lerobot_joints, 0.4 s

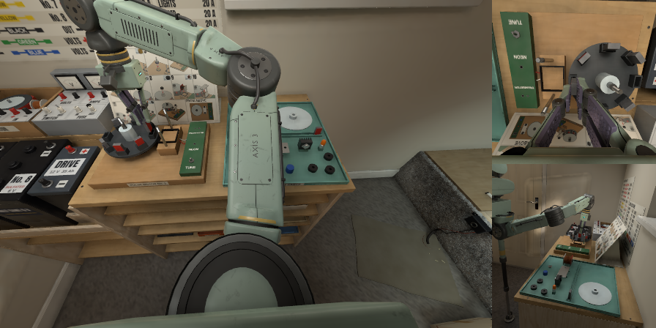R joints 12 112 -82 77 115 -104 69, 688 281 144, -10 0 -99, -2 100 0, 9. Torso joints 565. Base. Head -3 52. Camera 231 -4 468, 62 -4 -78, -6 -100 0
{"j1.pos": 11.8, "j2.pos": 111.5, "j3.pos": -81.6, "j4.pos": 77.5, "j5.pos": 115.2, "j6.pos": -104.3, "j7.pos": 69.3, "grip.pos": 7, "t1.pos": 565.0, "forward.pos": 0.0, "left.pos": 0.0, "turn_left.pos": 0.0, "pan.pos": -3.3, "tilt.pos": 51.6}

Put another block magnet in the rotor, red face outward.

{"j1.pos": 12.7, "j2.pos": 109.8, "j3.pos": -82.1, "j4.pos": 80.0, "j5.pos": 114.0, "j6.pos": -102.6, "j7.pos": 70.7, "grip.pos": 0, "t1.pos": 565.0, "forward.pos": 0.0, "left.pos": -0.1, "turn_left.pos": 0.0, "pan.pos": -3.1, "tilt.pos": 51.5}
